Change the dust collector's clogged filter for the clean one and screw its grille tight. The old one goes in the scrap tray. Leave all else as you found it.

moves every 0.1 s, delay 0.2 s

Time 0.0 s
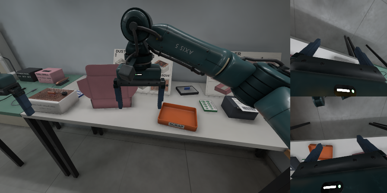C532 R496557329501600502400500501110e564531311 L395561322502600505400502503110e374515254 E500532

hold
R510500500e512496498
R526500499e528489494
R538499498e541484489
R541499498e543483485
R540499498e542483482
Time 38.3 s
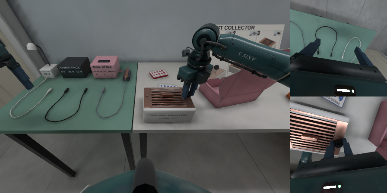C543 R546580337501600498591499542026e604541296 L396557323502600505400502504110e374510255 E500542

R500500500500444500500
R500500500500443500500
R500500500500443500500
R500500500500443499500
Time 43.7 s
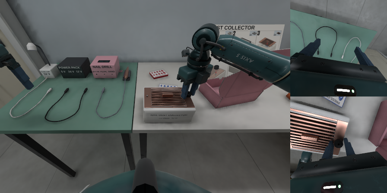C543 R546580337502600498591499542033e603544297 L396557323502600505400502504110e374510255 E500542

R500500500500500500496
hold
R500500500500500500496
hold
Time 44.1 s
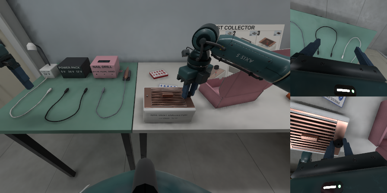C543 R546580337502600498591499542026e603544297 L396557323502600505400502504110e374510255 E500542

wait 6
R500500500500487500500
R500500500500465500500
R500500500500449500500
R500500500500444500500
R500500500500443500500
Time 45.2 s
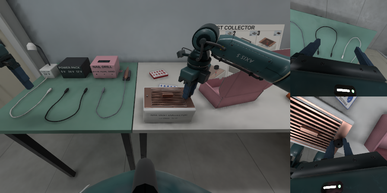C543 R546580337502600499572499569026e603544297 L396557323502600505400502504110e374510255 E500542

R500500500500443500500
R500500500500443500500
R500500500500442500500
R500500500500442499500
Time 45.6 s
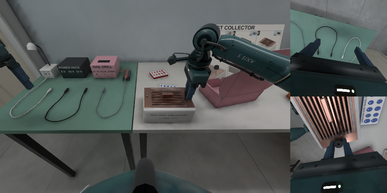C543 R547580339503600501498499600026e604544296 L396557323502600505400502504110e374510255 E500542

R500500500500443499500
R500500500500443499500
R500500500499443500500
R500500500499443500500
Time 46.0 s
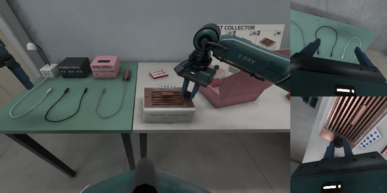C543 R546580341502600503424499565026e604544296 L396557323502600505400502504110e374510255 E500542

R500500500500443499500
R500500500500442499500
R500500500500454499500
R500500500500478500500
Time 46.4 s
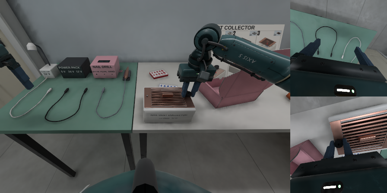C543 R544580341500600503401500487026e604544296 L396557323502600505400502504110e374510255 E500542

R500500500500494500500
hold
hold
R500499500
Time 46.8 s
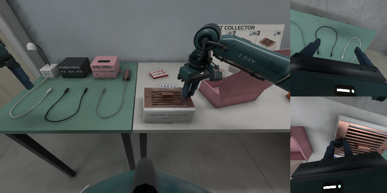C543 R543580341499600503410500457026e604544296 L396557323502600505400502504110e374510255 E500542

R500498500e502493499
Re502492499
hold
hold
hold
